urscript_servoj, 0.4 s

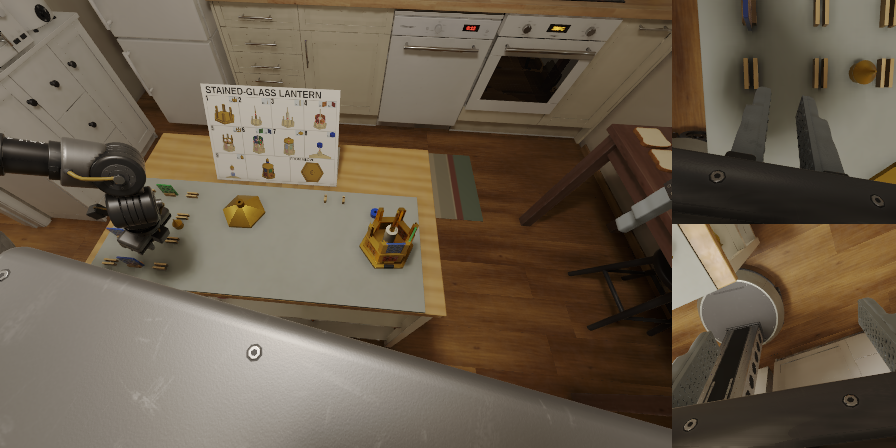R joints -26 135 30 127 -60 28 157, 403 -377 433, 0 0 -100, 0 -100 0, 110. L joints 87 71 -129 119 -71 -37 48, 307 556 123, 2 40 -92, 100 -5 0, 22. Torso joints 870. Base. Head 15 59. Camera 115 18 750, 49 13 -86, 26 -97 0
servoj([-0.4458, 2.3589, 0.5194, 2.2201, -1.0558, 0.4941, 2.7352]) # right
rq_move(0) # right
servoj([1.5201, 1.2415, -2.2584, 2.0792, -1.2305, -0.6488, 0.8299]) # left
rq_move(204) # left
set_torso([0.870])
set_base([0.000, 0.000, 0.0000])
set_head([0.2603, 1.0332])

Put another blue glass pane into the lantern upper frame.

servoj([-0.4465, 2.3595, 0.5189, 2.2181, -1.0564, 0.4944, 2.7334]) # right
servoj([1.4216, 1.4431, -2.1754, 1.8856, -1.0864, -0.5896, 0.5996]) # left
set_base([0.000, 0.000, -0.0003])
set_head([0.2579, 1.0332])
